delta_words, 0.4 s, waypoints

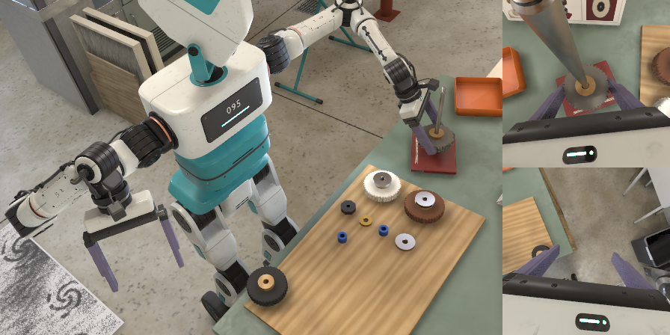R -345 827 520, 11 94 -32, -95 0 -32, 128. L 395 1096 1074, 45 87 -22, -45 0 -89, 101. Camera 1166, -11 72 68, 99 15 0

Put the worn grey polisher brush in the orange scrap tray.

R right 0 L left 1 up 159 tipaway 0 close 8
